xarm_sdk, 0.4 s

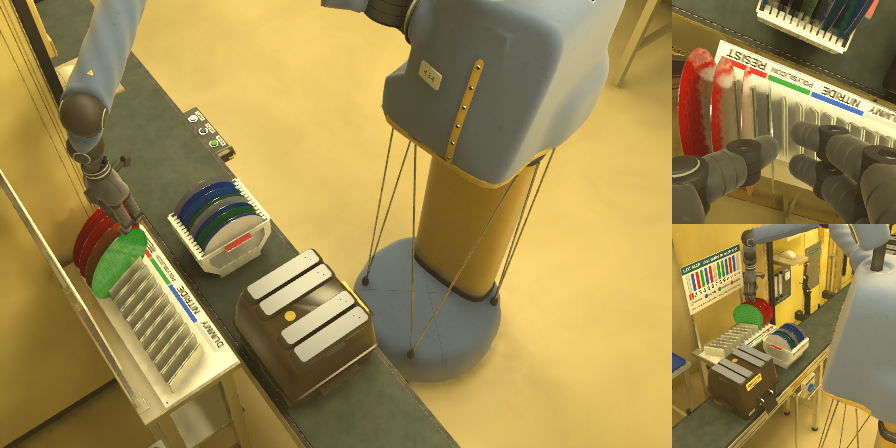R 807 -427 349, -1 7 -100, -13 99 7, 8, tips 0 -16 176, 15 14 178, -15 15 178. Base. Camera 1188 582 1811, -41 -36 -84, -68 73 2
arm.set_servo_cartesian([807.3, -426.7, 348.8, 175.9, -0.3, -172.6])
arm.set_gripper_position(45)
arm.move_thumb(0.0, -15.8, 176.1)
arm.move_index(15.2, 14.4, 178.1)
arm.move_middle(-15.2, 15.3, 178.4)
base.move(0.0, 0.0, 0.0)

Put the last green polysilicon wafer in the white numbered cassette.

arm.set_servo_cartesian([848.7, -432.3, 312.9, 176.8, 0.5, -169.0])
arm.move_thumb(0.0, -15.9, 176.1)
arm.move_index(15.2, 14.7, 178.2)
arm.move_middle(-15.2, 15.2, 178.4)
